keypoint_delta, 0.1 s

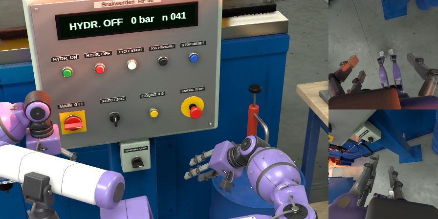R 87 1052 1377, -62 65 45, 71 70 -3, 36. L -353 985 1266, 0 100 0, 98 0 22, 128. Camera 2033, -1 51 86, 100 2 0

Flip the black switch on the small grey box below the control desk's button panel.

R484535504498469522486479519 L500500500
